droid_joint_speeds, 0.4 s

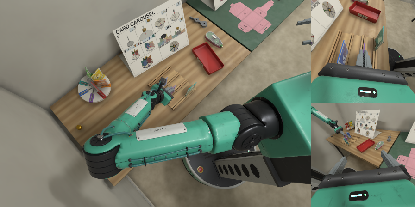R joints -14 39 35 125 -69 85 -48, 400 -343 1037, 35 87 -35, 92 -39 -5, 110. L joints -32 98 -14 124 -21 15 -106, 388 324 861, 33 -70 -64, -90 -43 0, 2. Torso joints 655. Base. Camera 45 526 1767, 31 -10 -95, -32 -95 0

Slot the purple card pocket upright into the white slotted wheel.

[0.00, 0.00, 0.00, 0.00, 0.00, 0.00, 0.00, 0.00, 0.85, 0.21, -0.83, 0.14, 0.51, 0.03, -0.39, 1.00, 0.001, 0.000, 0.000, 0.000]
